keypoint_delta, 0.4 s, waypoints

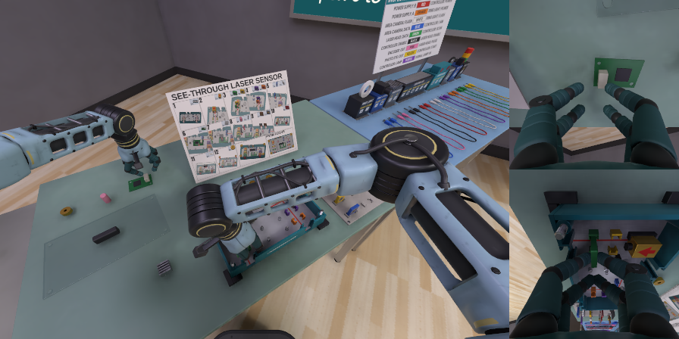R -15 490 212, 27 95 19, -52 -3 86, 2, tips 19 -9 131, 19 9 131, -19 5 130, -19 -5 130. L -377 504 480, -10 98 18, -87 0 -49, 28, tips 18 22 131, 19 -22 131, -19 -21 131, -19 22 131. Base. Head 0 47. Camera 549, 0 73 68, 100 0 0

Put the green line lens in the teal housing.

R500512500498500504502500496t500510496i500483492m500487493r500513493 L499500500504501502496501499t500499501i500500500m500500500r500500500 B500500500 E500500
